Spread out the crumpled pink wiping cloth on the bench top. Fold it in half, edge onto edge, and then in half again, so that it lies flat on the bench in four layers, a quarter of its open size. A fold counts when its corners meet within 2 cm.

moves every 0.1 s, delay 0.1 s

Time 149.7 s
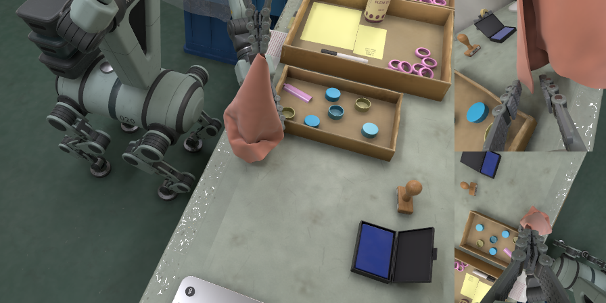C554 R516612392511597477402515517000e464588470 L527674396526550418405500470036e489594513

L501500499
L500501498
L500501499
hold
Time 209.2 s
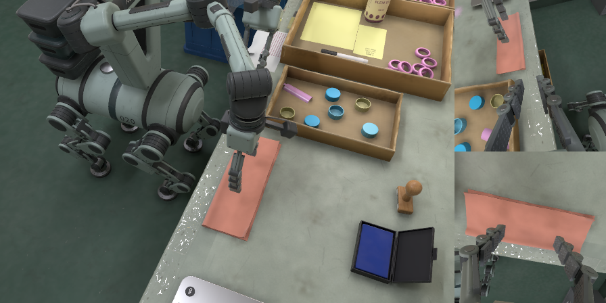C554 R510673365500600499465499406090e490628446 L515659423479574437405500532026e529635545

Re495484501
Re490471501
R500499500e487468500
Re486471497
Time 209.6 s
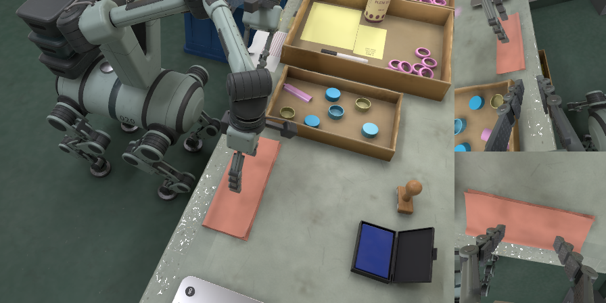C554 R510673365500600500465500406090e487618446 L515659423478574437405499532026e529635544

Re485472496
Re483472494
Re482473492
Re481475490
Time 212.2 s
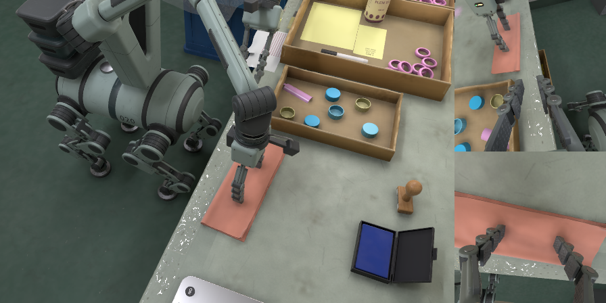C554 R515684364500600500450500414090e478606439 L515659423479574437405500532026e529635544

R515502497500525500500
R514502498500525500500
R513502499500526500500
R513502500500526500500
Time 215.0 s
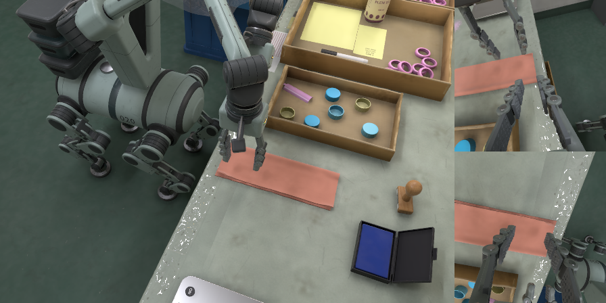C554 R507671371501600500406501535051e481607451 L508668399477569431405500532026e525641526

R477497501 L496504486498500500500
R488499501 L498503493
hold
hold
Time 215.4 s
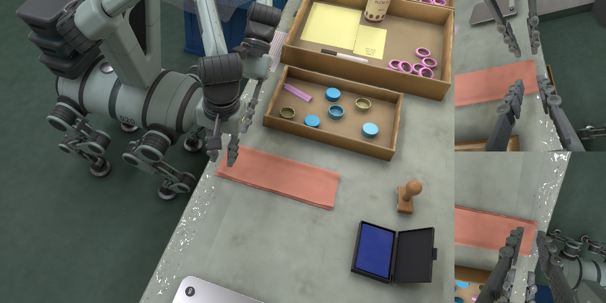C554 R499670371501600500406500535026e479604454 L507669394476567430405500532026e523642521

hold
hold
hold
R500504500 L500505499
R500509500 L499510497
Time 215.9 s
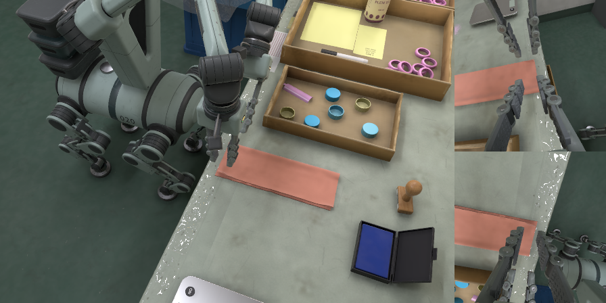C554 R499670371500600500406500535026e479604453 L507669394476567430405500532026e523642521

R501514500 L499515496
R501517501 L499518495
R501518501 L499519495
R501518501 L498519495
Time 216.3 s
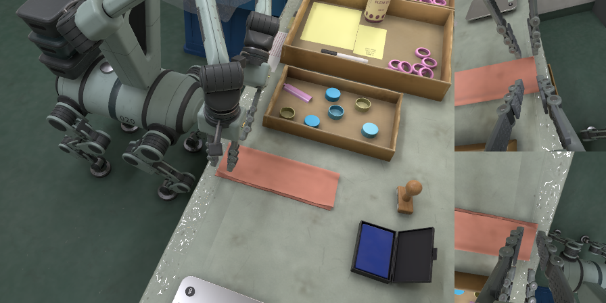C554 R499676371500600500406500535026e481606453 L507675392476567430405500532026e523645520

R501514500 L499515496
R501510500 L500510497
R500505500 L500505499
R500503500500500500490 L500505500501500500490
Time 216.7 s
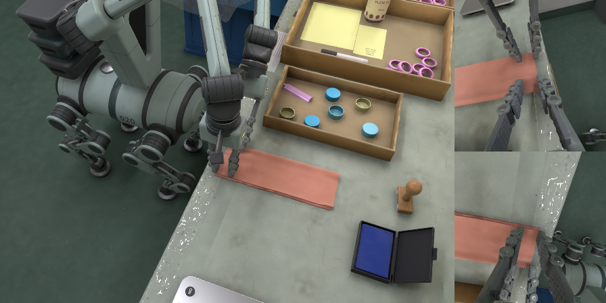C554 R500682371500600500406500535026e482608453 L506681390476567429405500532026e522648518

R500503500500500500490 L500505499501500500490
R500504500500500501490 L499505499501500500490
R500504500500500501490 L499505499
R500503500500500501492
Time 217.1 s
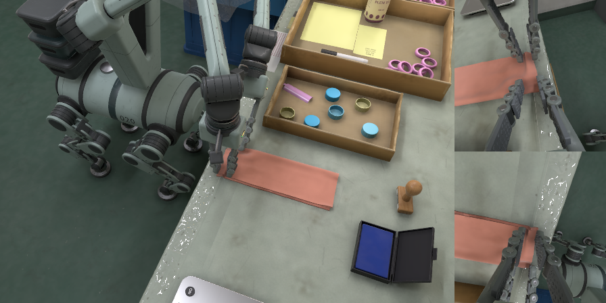C554 R500682371500600500406500535016e482608454 L506681390477566429405501532025e522648518

R500503500501500500492 L500505499501500500490
R500503500501500500495 L500505500501500500492
L499505500501500501494
hold
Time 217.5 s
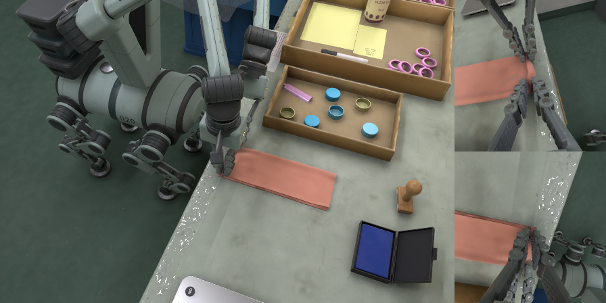C554 R500682371501600500406501535006e482608454 L506682390477566429405501532008e522648518

L500504500
hold
R499502500500500501490
L500504500501500500490
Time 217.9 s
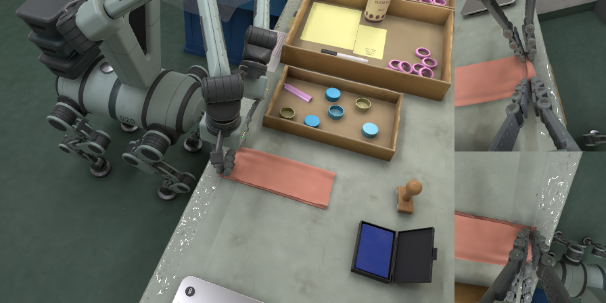C554 R500682371500600500406500535005e482608454 L506682390476566429405500532005e522649518

hold
R499502500 L498504501
R493499502 L493501503
R486496504 L487497505
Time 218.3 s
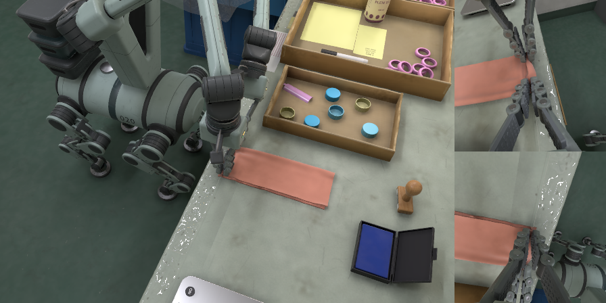C554 R498682372500600500406500535005e482608455 L505682390476566429405500531004e523648519

R480491507e493488508 L480492508
R476487510 L475488510
R474486511 L472486511
R473487511 L473486510
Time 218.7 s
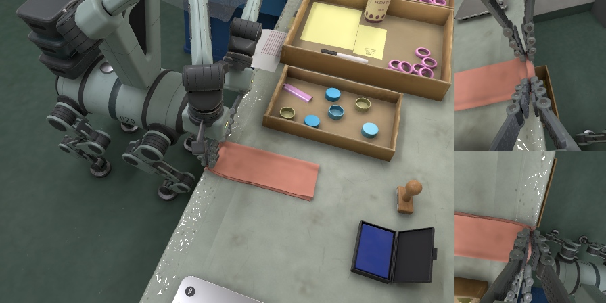C554 R490678375500600499406500535005e480604458 L496678394477567429405500531004e523644521

R473487511 L474486510
R474487510 L474487511
R479490508e491489507 L478490509
R486493506e489487504 L485493505
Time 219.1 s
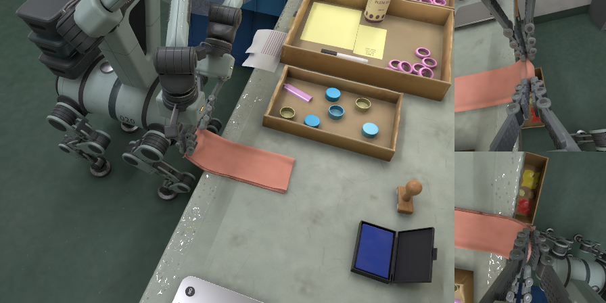C554 R478672380500600500406500535005e476600463 L484672398477567429405500531004e523637523

R493496503 L493496502
L497499501
hold
hold
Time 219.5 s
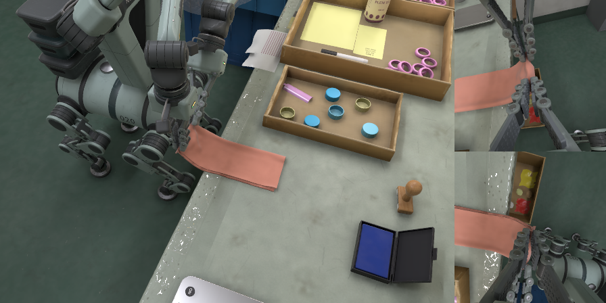C554 R475671381500600500406500535005e473596465 L482670399476567429405500531004e522634523

hold
R507490497501500501500 L507490497501499501500
R514479494501500503500 L514480495501497503500
R519477493501500503500 L518478494501497504500
R521481492501500503500 L520481493501497503500
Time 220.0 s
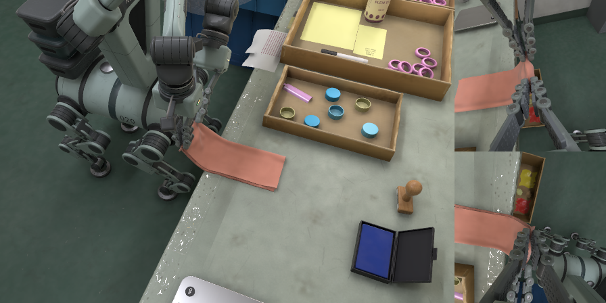C554 R479665379497600501406497535005e474597462 L486665398476567430404496529004e522633522

R523485491502500503500 L523484491501496503500
R525487491502500503500 L525487490501496503500
R527492490501500503500e503505482 L527492490501497504500
R528496489501500503500 L528496490501497504500
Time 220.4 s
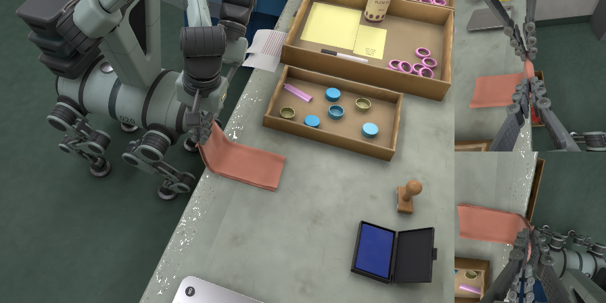C554 R489658376492600503407491535005e476599457 L495659394476567430403492525004e521633520

R529501489501500502500 L529500490501496503500
R529505489501500502500 L528505489501496503500
R529510489501500503500 L528510489501496503500
R529514489501500503500 L529514490501496503500
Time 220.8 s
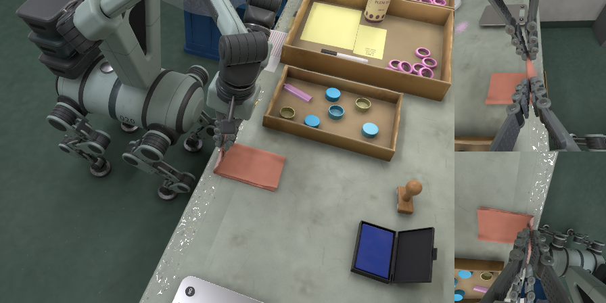C554 R503658371486599505407485535005e479606444 L509659390476567430403485519004e519638515

R528518490501500502500 L527518490501496503500
R526522491501500502500 L526521490501496503500
R523525491501500502500 L523525491501496503500
R521527491501500503500 L521527493501496503500
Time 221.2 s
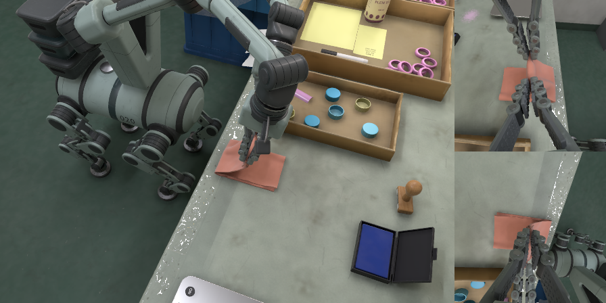C554 R514666367482598506408481534005e482613436 L520666386476567430403480514004e517642511

R519528493501500503500 L519528494501496503500
R516528494501500502500 L516528494502497503500
R509517496501500501500 L509517496501498502500
R503505499
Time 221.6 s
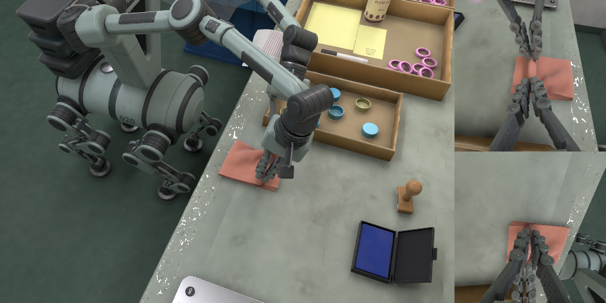C554 R523678364477597508409476534005e483625425 L528679383476567430404475509004e514649505

hold
R500500500
L500501500
hold
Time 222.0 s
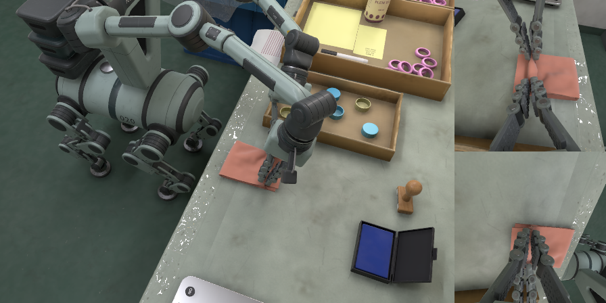C554 R523679364477597508409476534005e483627424 L529680383476567429404474508004e514650505

R500500500500500500522 L500500500500500500523
hold
hold
hold
hold
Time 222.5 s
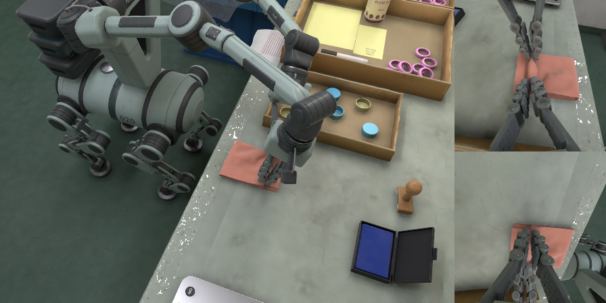C554 R523679364477597508409476534005e483627424 L529680383476567429404474508004e514650505

hold
hold
hold
R501500500 L501500500
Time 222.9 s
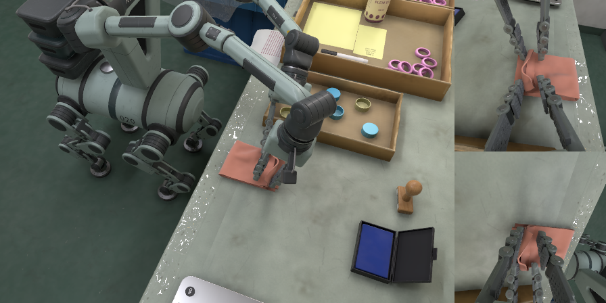C554 R523679364477597508409476534027e483627424 L529680383476567429404474508027e514650505

R503499499 L503499499
R504498498499500499500 L505498498
R505498497499500496500 L506498498
R507497497498500494500 L508497497
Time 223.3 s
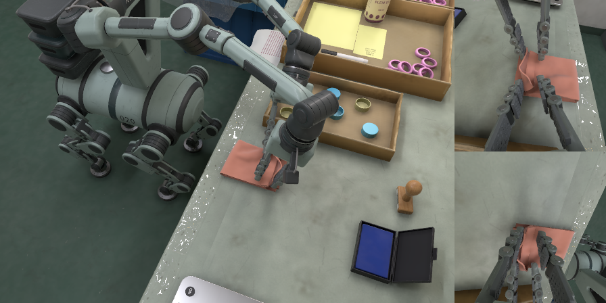C554 R524679363477597508409476534027e483627423 L530679382476567430404474508027e513649504

R509497497497500492500 L510496496
R509495497497500492500 L509494496499501498500
R506491498497500493500 L506492497498504495500
R504488498497500494500 L504489499497507492500e489484490
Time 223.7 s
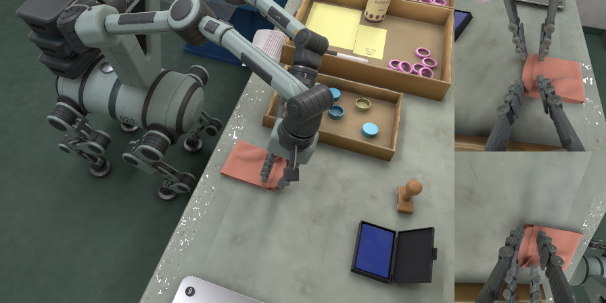C554 R528677362488599504407487535027e483623426 L534677381476567429404475510027e507648498

R502482499497500494500e496482509 L502481501496512486500e493481496
R499478499498500494523 L502474504494515482523e500483501
R493479499499500496500 L498478511496512488500e516483519
R487484496499500498500 L497484520e533485539
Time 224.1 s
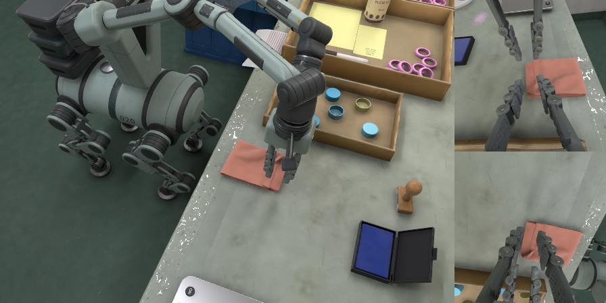C554 R529670361498600501406498535027e481616430 L535669382477567429404496527027e504641496

R482485494 L494487528500501499500e537485548
R474484491 L490486535e533484552
R468484489 L489486541e527483555
R466484489 L489485544
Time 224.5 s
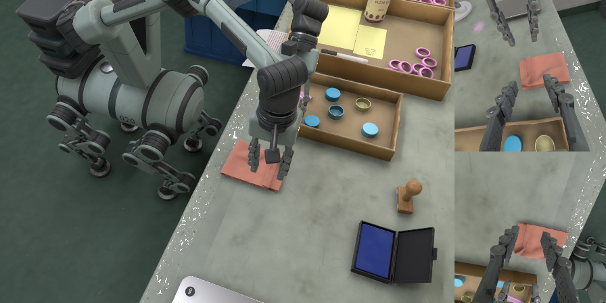C554 R521663358500600500406500535049e478610432 L532663393477567430405501531050e519633516

R466484489 L489485543
R466483488 L489485542
R466484488 L489486543
R466484488 L489486543
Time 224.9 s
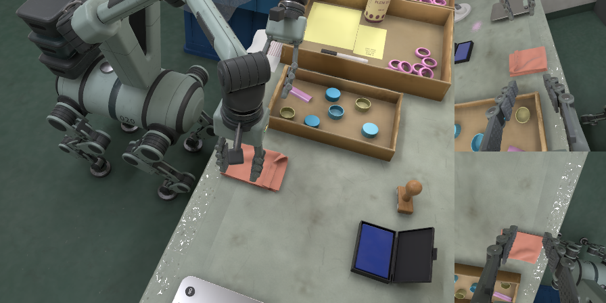C554 R504654352500600500406500535050e473602431 L526656415478567429405501531050e526625544

R467485489 L490486541
R474488491 L492488532
R483492494 L494492522
R491496496 L497497511
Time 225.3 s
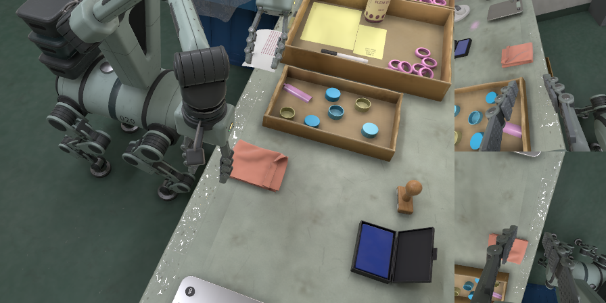C554 R491648348500600500406500535050e468599429 L521650431477567429405501531050e527622559

hold
hold
hold
R505504504500492500481 L498504491499499501464e499497494
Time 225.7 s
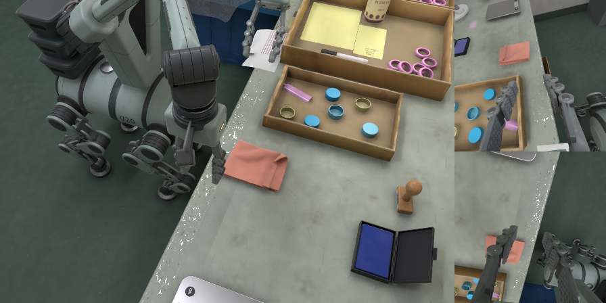C554 R489648347500600500406500535050e468598428 L521650432477567430405500531050e527622559

R511509508500482500500 L495509481499497501500e498497487
R516514511500474500500e502497510 L493513473498496500500e498498480
R519516514500468500500 L491516467498495500500
R521516516500465500500 L490517464498494500500
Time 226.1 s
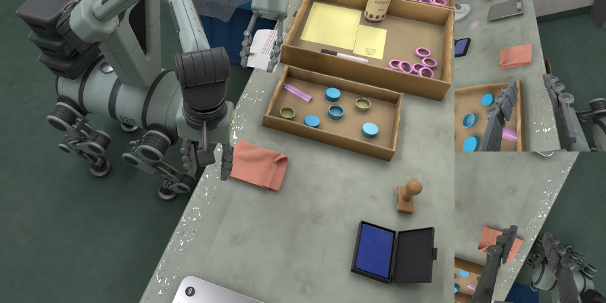C554 R495652351500600500400500504048e469598433 L519654423479566427404500527045e526621550

R521518516500465500500 L491518463497493500500
R520518515500465500500 L491517464497493500500
R520517515500465500500 L490517464497494500500
R521517515500465500500e501499507 L491517464497494500500
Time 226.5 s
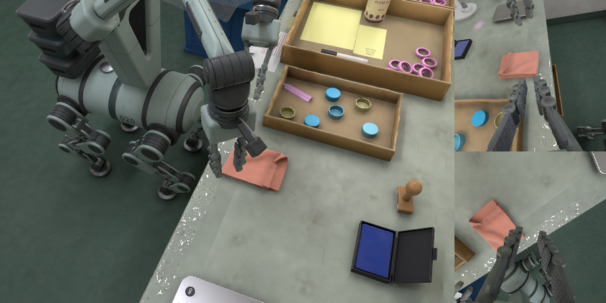C554 R503659357500600500410499457031e471598437 L515661408485564424402500519014e524620540

R521517516500465500500e501499506 L491518464498494501500
R519517515501465499500e508506508 L491517464497494500500
R518517514501467500500 L491517465497494500500
R515518511500478500500 L493517470498494500500
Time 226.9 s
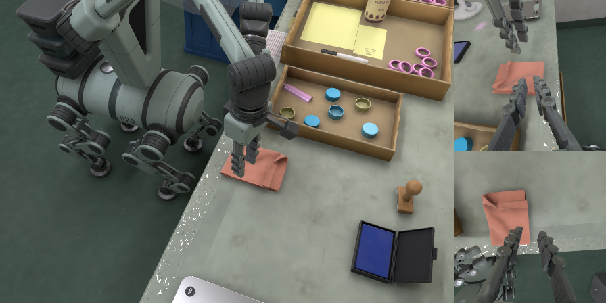C554 R512667364500600500445500416031e473599440 L511669392491561421401500511014e518621525

R512517509500489499500 L494517476498495500500
R509518508500496500500 L495517484
R506518506500499500500 L497517491
R505515505 L499514495
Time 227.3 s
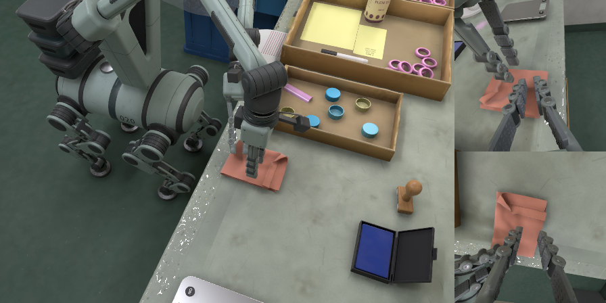C554 R517675369500600500465500406031e476602442 L508677381496559419400500505014e513622514

R504510503 L499509497
R504505501
R504501499 L500502500
R506500497
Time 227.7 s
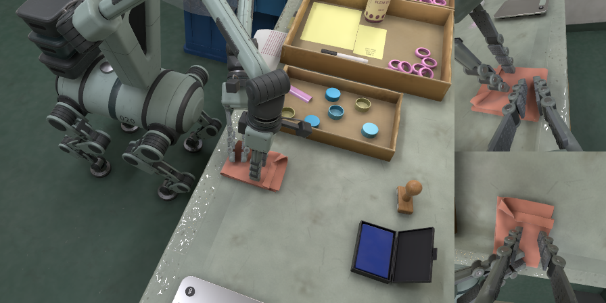C554 R520680370500600500465500406031e478604443 L508681380496558419400500504014e512624512

R508500496
R508499496
R508498496e504508496
R509498496e506511497
